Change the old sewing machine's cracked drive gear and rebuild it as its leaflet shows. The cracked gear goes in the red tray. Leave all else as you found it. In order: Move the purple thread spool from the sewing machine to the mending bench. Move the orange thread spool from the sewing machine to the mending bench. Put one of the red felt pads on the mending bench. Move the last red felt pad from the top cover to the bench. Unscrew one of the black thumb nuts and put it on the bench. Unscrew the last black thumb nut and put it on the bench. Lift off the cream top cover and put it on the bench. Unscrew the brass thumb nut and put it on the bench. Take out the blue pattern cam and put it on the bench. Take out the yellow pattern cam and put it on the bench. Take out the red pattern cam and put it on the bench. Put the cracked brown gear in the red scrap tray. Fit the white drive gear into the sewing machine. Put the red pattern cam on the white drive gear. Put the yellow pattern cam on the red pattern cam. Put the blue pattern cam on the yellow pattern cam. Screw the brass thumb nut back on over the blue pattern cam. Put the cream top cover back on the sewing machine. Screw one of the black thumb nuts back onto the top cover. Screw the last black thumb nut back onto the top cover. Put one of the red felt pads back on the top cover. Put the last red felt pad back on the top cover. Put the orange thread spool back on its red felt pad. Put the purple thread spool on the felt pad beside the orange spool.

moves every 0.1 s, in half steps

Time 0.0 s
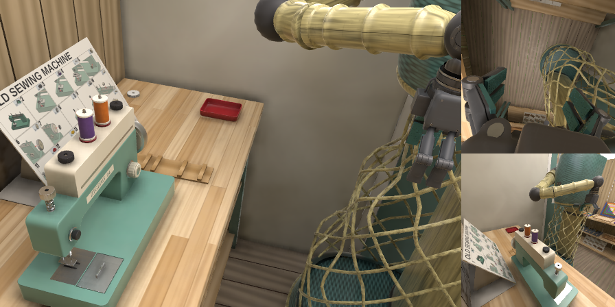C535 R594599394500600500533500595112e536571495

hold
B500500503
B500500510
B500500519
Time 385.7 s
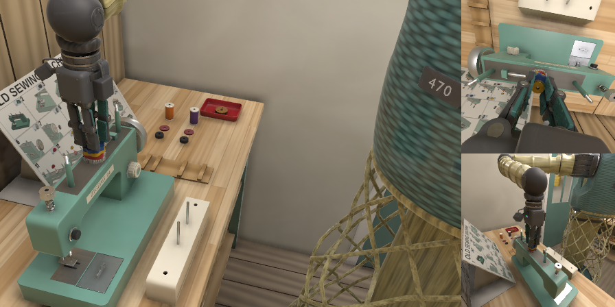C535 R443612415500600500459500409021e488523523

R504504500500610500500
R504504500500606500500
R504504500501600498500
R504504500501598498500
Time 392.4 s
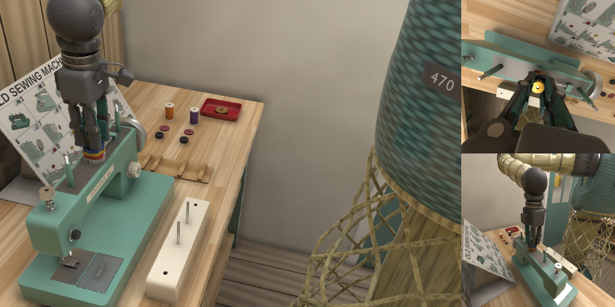C535 R444612415500600500529500596021e487519522

R503502499500600500500
R503502499500600500500
R503502499500598500500
R503502499500600500500
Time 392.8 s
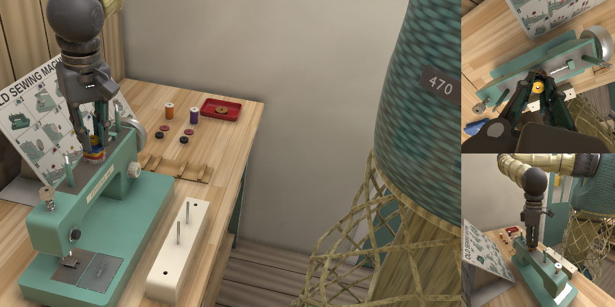C535 R444612415500600500587500549021e487520522

R504502500500600500500
R504502500500598500500
R504500500500600500500
R504500500500600500500e502508501
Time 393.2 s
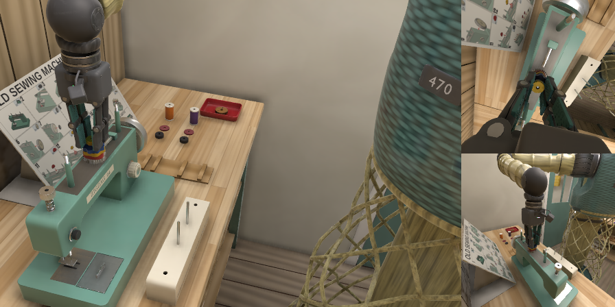C535 R443612415500600500597500476021e487520522

R504500500501600498500
R504500500501600498500
R504500500500598500500
R504500500500600500500
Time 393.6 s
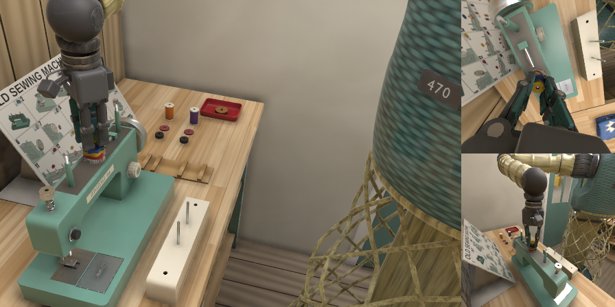C535 R443612415500600500555500416021e487521522

R504500500501600498500
R504500500501600498500
R504500500502600501500
R504500500502600501500e500508500
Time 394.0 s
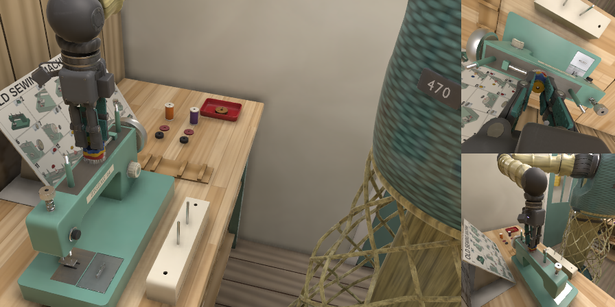C535 R443612415500600500482500402021e487520522

R504500500501598498500
R504500500501598498500
R503500499500600500500
R503500499500600500500
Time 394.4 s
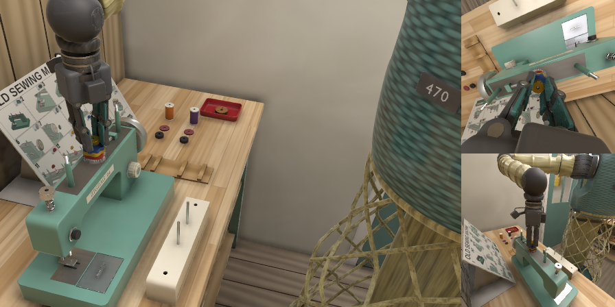C535 R443612415500600500419500441021e487521522

R503500499500598500500
R503500499500598500500
R503498499500574500500
R503498499500532500500
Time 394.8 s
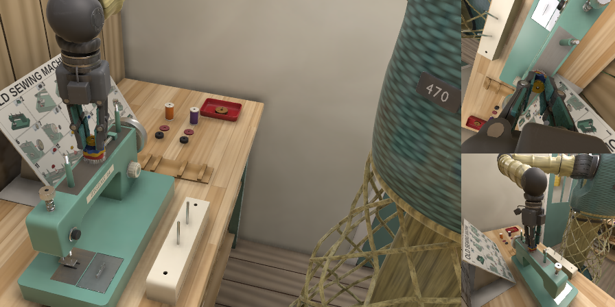C535 R443612415500600500400500497021e487521522

hold
hold
R503498499500500500515
R503498499500500500514
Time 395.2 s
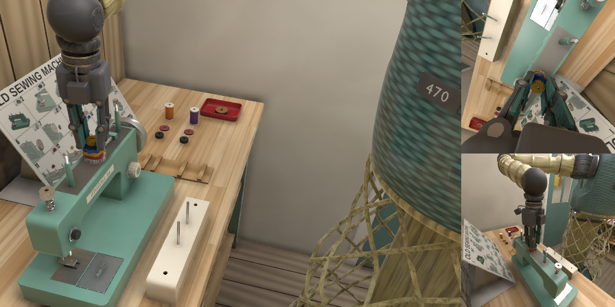C535 R444612415500600500400500498036e487521523

hold
hold
R501500498500490500500
R501500498500454500500
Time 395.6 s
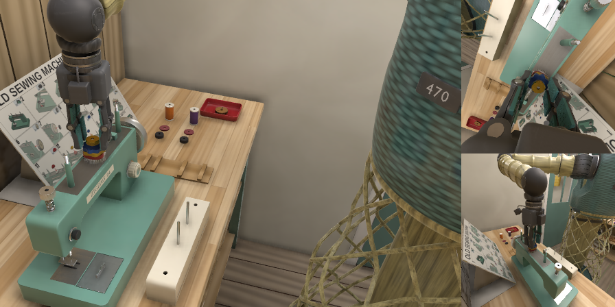C535 R444612415500600500400500490035e487521523

R501500498500418500500
R501500498500404500500
R502500501500402500500
R502498501500402500500
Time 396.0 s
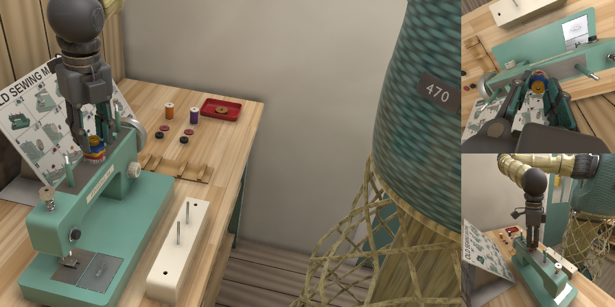C535 R444612416500600500432500427035e487520522

R503498499500402500500
R503500499500402500500
R503500499500402500500e500504500
R501498498500400500500
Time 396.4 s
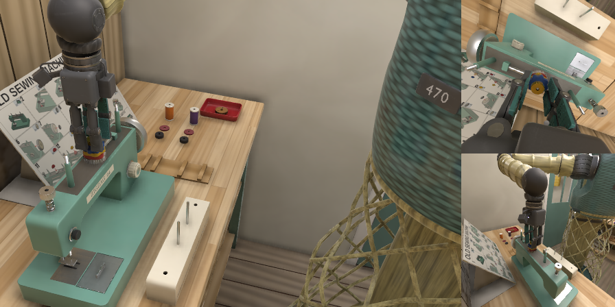C535 R444612415500600500501500400035e487520522

R500498500500402500500
R498498499500402500500
R501500498500404500500
R501500498500402500500
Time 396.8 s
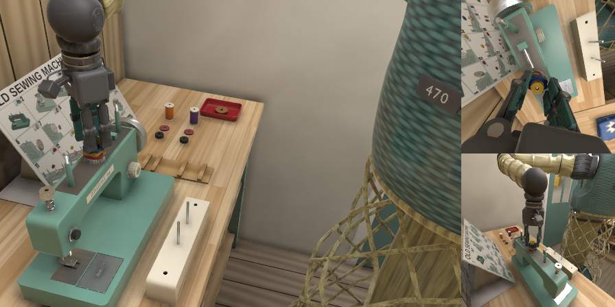C535 R444612415500600500569500428035e487520522

R501500498500402500500
R501498498500402500500
R503498499500402500500
R502500501500402500500
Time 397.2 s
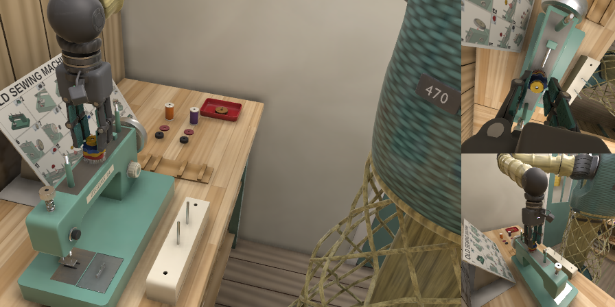C535 R444612415500600500600500495035e487519522

R502500501500402500500
R500498500500402500500
R501498498501402498500
R501498498501402498500
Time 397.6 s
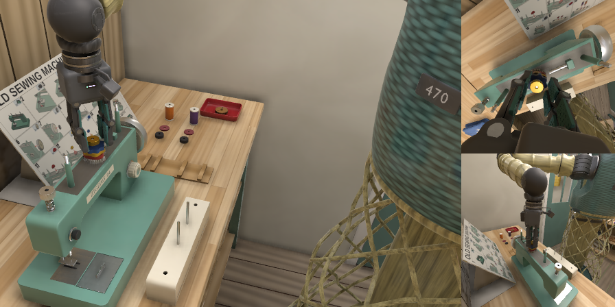C535 R444612415501600500576499565035e486518522

R501500498500402500500
R500500500500402500500
R503500499500402500500
R501500498500404500500
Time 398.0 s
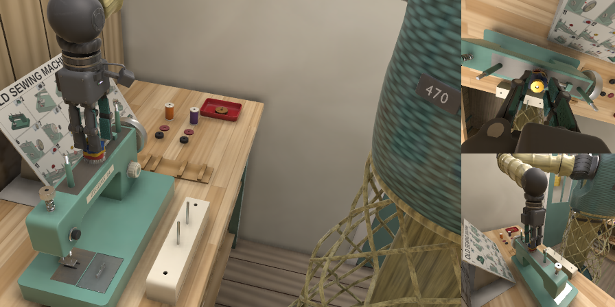C535 R444612416500600500511500599035e486517522

R501498498500402500500
R501498498500402500500
R501498498500402500500
R501498498500404500500
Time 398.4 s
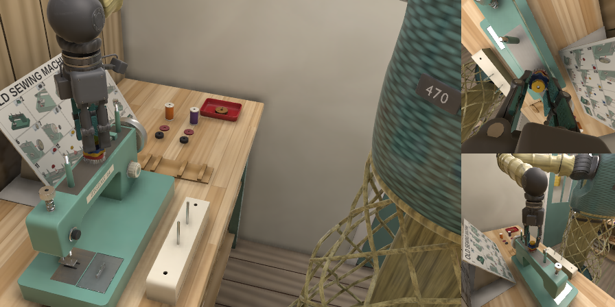C535 R444612415500600500440500580035e486516521

R501500498500434500500
R501500498500472500500
R500498500500494500500
hold
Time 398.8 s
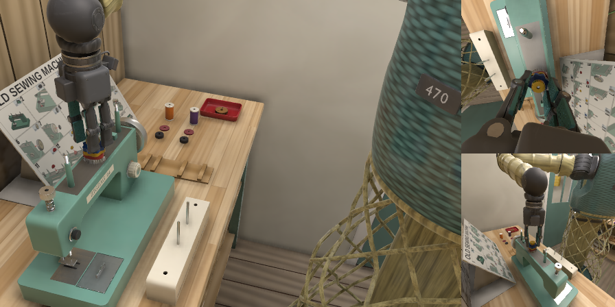C535 R444612415500600500424500565035e486516521

R503500499
R501500498
R498500499
R498500499500500500477
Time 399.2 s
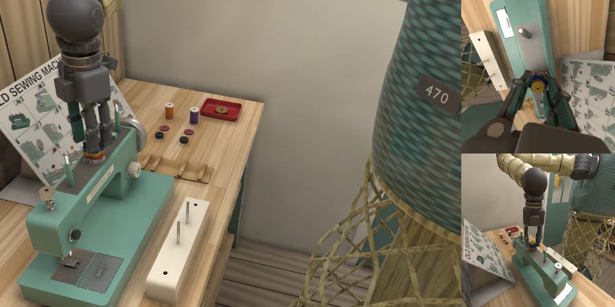C535 R444612415500600500424500566035e486516521

hold
hold
hold
hold
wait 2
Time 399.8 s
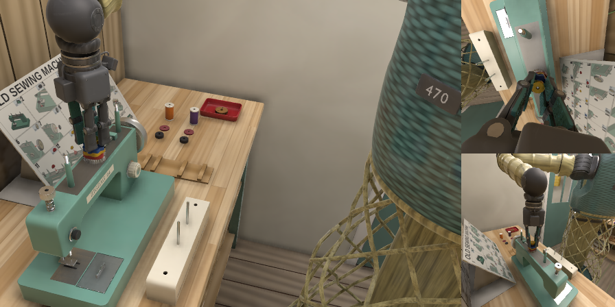C535 R444612415500600500424500566021e486516521

R503500499500508500500
R503500499500542500500
R502500501500578500500
R502500501500596500500
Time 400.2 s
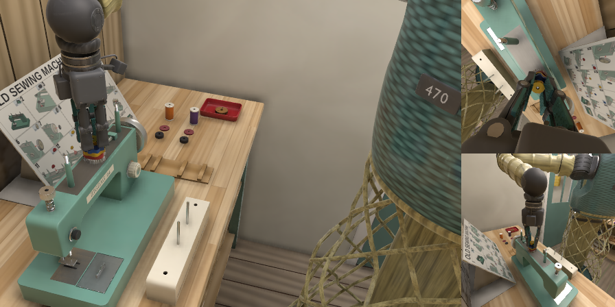C535 R444612415500600500456500590021e486516521

R502500501500600500500
R502500501500598500500
R502500501500598500500
R502500501500598500500
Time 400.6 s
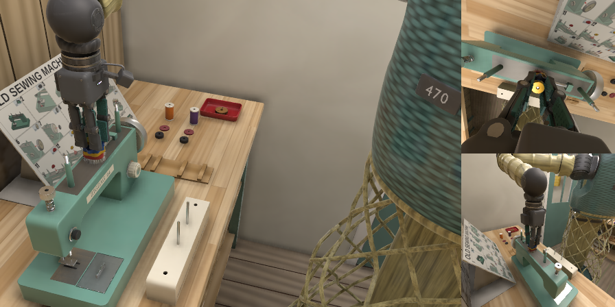C535 R444612415500600500530500595021e486516521

R503500499502598501500
R502500501502600501500
R502500501500598500500
R502500501500598500500
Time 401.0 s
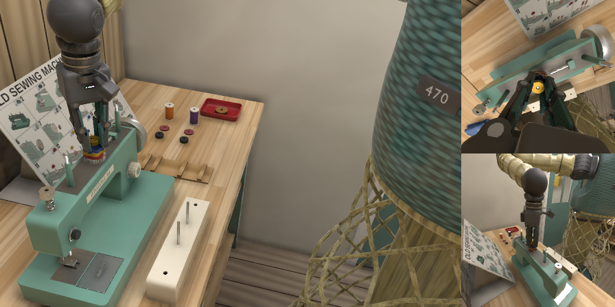C535 R444612415500600500587500548021e486516521

R502500501500598500500
R502500501500598500500
R502500501500598500500
R502500501500598500500
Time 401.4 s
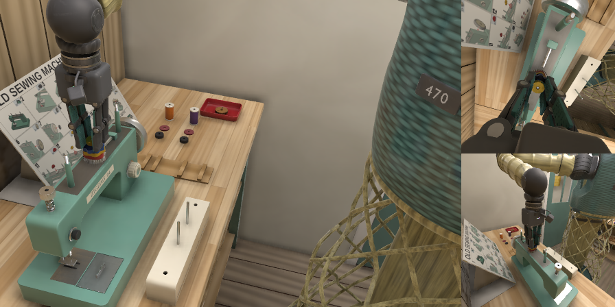C535 R443612415500600500597500476021e486515521

R502500501500598500500
R502500501500600500500
R502500501500598500500
R502500501500598500500
